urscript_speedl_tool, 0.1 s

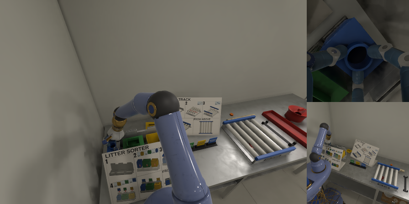R -243 676 449, -32 94 -8, -54 -11 83, 33, tips 0 -25 145, 21 12 145, -21 12 144. Base. Camera 828, 0 61 79, 100 0 0

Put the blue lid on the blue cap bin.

speedl(in_tool([0.000, 0.000, 0.000, 0.00, 0.00, 0.00]), a=5)
rq_move(193)
set_thumb([0.010, -0.116, 0.040])
set_index([0.117, 0.047, 0.049])
set_middle([-0.142, 0.112, 0.069])
set_base([0.000, 0.000, 0.00])
